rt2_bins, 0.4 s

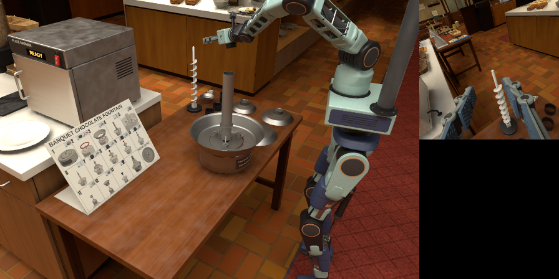R 654 -189 449, 74 -57 -36, -61 -79 0, 50. Base. Camera 151 1313 923, 27 -80 -54, -95 -33 1

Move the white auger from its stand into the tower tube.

0 160 90 106 122 122 135 163 128 128 128
